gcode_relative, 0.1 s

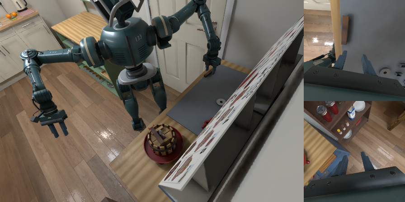R 407 -469 1059, 49 -6 -87, -13 -99 0, 40. L 168 495 923, -1 3 -100, 94 34 0, 45. Base. Camera 924 -15 1701, -64 5 -76, 26 95 -16

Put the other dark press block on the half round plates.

T2 G91 G1 X-12.0 Y2.8 Z-4.0 A-0.4 B-0.2 C1.1 S41.9
